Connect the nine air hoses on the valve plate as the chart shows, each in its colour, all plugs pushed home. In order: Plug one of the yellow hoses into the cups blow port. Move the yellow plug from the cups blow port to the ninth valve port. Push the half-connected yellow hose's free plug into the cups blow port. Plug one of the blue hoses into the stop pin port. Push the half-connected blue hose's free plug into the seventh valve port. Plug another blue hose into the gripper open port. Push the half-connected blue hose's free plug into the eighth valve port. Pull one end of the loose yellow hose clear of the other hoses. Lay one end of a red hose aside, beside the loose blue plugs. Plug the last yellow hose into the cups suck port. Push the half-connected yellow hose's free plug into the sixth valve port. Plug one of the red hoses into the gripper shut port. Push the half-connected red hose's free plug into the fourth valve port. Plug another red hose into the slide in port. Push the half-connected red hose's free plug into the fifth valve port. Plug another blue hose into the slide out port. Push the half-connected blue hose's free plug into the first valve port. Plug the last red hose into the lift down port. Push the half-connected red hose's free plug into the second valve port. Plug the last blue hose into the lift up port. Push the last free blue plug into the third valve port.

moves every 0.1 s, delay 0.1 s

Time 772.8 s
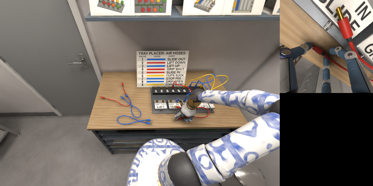C550 R576678347497600501597502523039t500452646i515509647m485509647e601564287 E500550

Rt500500501
Rt500500502i497498500m503498500
Rt500501502i497498500m503498500
Rt500501502i497498500m503498500
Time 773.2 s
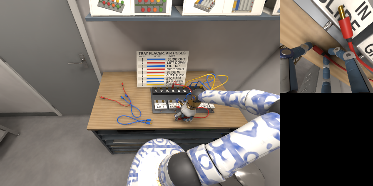C550 R576677347497600501597502523034t500452647i512506647m488507647e601564287 E500550

Ri497498500m503498500
Rt500499500i497498500m503498500
Rt500499499
Rt500497498
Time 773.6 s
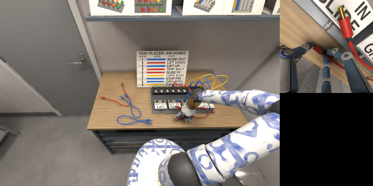C550 R576677347497600501597503523029t500452648i508504647m491505647e602564287 E500550

Rt500497498
Rt500497498
Rt500499499
Rt500502500m502500499
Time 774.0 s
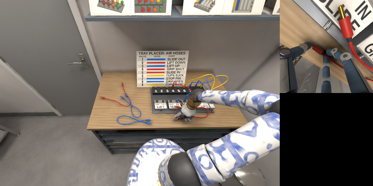C550 R576678347498600501597502523030t500449645i507504647m492504647e601564287 E500550

Rt500505502
R500499500499500504500t500506502m503499498
R501498500496501513500t500506502m501499499
R501498499495501521500t500506502
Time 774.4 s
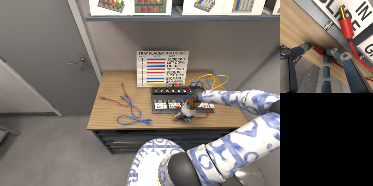C550 R576677347493600500597507523026t500453647i508504647m493504646e605567285 E500550

R501499499495501524500t500500501e529542482
R501499499495501524500t500496499m500500501
R501500500495500524500t500495497m500500501
R501501500495500524500t500495498m501500500e517544495
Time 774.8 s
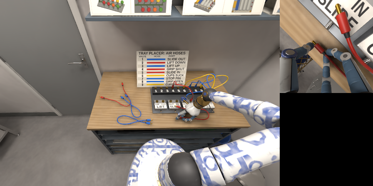C550 R575677346461592493589540520027t500453648i508504647m493504647e615584279 E500550

R502501500495500524500t500498500
R502501501495500523500m501500499e510544501
R503502501495500523500t500501501
R503502501495500519500t500501500
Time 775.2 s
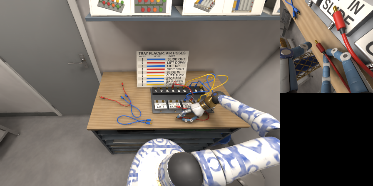C550 R576677346432572487570569516028t500450647i508504647m493504647e620603278 E500550

R501502500497500510500
R499501500499500503500
hold
hold
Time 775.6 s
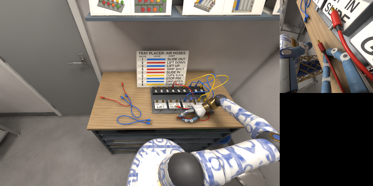C550 R576677346423562485560579514028t500451647i508504647m493504647e620607280 E500550

hold
hold
Rt500511500
Rt500507502
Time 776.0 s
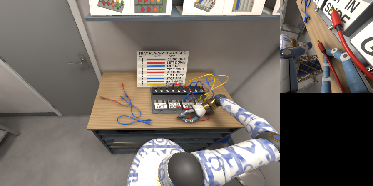C550 R576677346423562485560579514028t500451647i508504647m493504647e620607280 E500550

Rt500507502
Rt500507502
Rt500510500
Rt500511500
